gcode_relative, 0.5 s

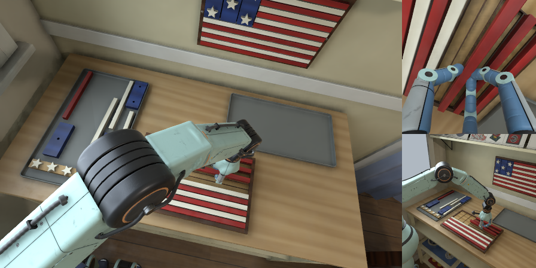R 437 -412 882, -3 8 -100, 100 -6 -3, 10, tips 0 -18 146, 6 8 143, -7 8 142. Base. Camera 160 -308 1647, 47 -3 -88, 14 -99 10

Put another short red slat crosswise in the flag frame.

G91 G1 X-0.2 Y-0.1 Z-3.7 A-0.1 B1.3 C-0.3 S0.0
M100 (thumb) 0.0 -1.0 0.1
M100 (middle) -1.4 0.2 0.7
